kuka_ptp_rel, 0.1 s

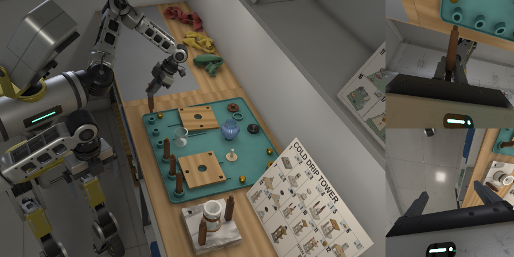R joints 105 11 -75 86 -76 109 -101, 403 4 361, 0 0 -100, 0 100 0, 110. L joints 58 142 -100 110 124 -89 -156, -16 468 178, -22 -57 -79, 94 -35 0, 19. Torso joints 437. Base. Camera 1059 -234 1205, -54 48 -69, 63 77 4

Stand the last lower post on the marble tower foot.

L: PTP_REL {A1 -0.38, A2 0.29, A3 1.13, A4 0.18, A5 0.53, A6 -0.72, A7 0.30}
L: GRIP(0.6)
